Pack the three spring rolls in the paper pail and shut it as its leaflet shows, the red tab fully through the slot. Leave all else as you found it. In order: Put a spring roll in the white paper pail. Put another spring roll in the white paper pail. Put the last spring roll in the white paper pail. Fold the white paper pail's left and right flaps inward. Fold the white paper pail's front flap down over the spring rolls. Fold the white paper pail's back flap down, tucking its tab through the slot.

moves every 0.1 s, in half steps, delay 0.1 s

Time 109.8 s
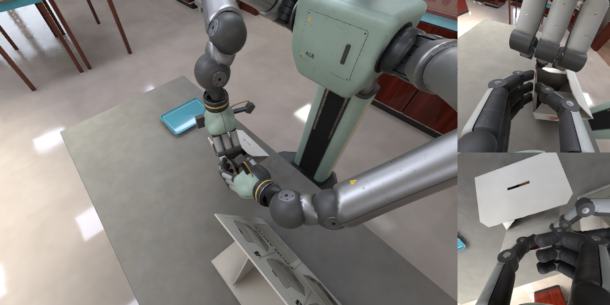C552 R488628355503600493540492408000t500500645i523511608m500511608r477511608e484541435 L494634343449542575579486560000t500509645i523494646m500494647r477494646e597559306

hold
hold
hold
Lr500501499
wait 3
R500498504
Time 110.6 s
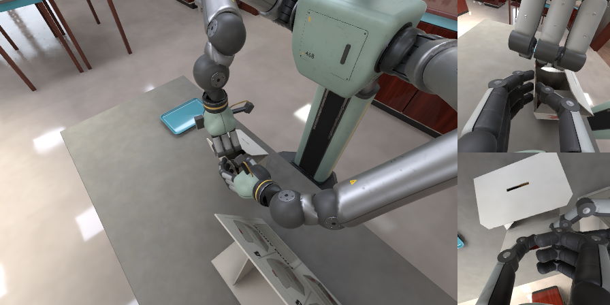C552 R488628355503600493541492409000t500500645i523511608m500511608r477511608e484541434 L494634343449542575579486560000t500509645i523493646m500494647r477494646e597559306

R502496504
R504494506
R504494506t500501500
R502492506498498500500
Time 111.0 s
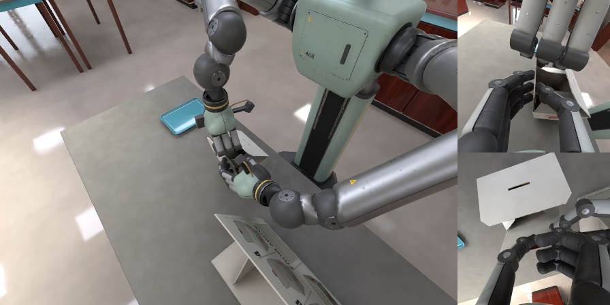C552 R488627355503600493541492409000t500500645i523511608m500511608r477511608e484541435 L494634343449542576579486560000t500509645i523495645m500494647r477493646e597559306

R502490506
R502486506498494500500
R502486506500492500500
R502486504500490500500e510490499
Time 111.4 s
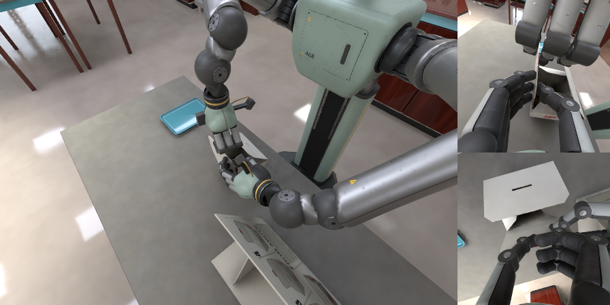C552 R489626356503600492543491410000t500500645i523511608m500511608r477511608e484540436 L494634343450542576579486560000t500509645i523496645m500494647r477492646e597559306

R502488504498490500500e510490499 Li500505498
R500488504498490500500
R500488504500492500500
R500488502500494500500t500499500
